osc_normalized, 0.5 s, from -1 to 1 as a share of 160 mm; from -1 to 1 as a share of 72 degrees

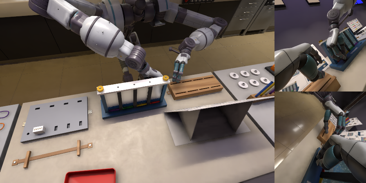R 689 -153 35, 17 -12 -98, 18 98 -9, 4, tips 22 44 153, 30 64 154, 6 72 155. L 700 -2 76, 51 -46 -73, -55 49 -68, 31, tips 21 -32 153, 30 -83 155, 6 -84 155. Camera 1136 -459 669, -57 27 -78, 40 91 2

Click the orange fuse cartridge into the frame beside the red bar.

[-0.005, -0.002, -0.025, 0.000, 0.000, 0.000, 1.00, 0.013, 0.082, -0.037, -0.004, -0.050, -0.025, 0.001, -0.033, -0.015, 0.001, 0.000, 0.000, 0.000, 0.000, 0.000, 0.48, 0.000, 0.000, 0.000, 0.000, 0.000, 0.000, 0.000, 0.000, 0.000]
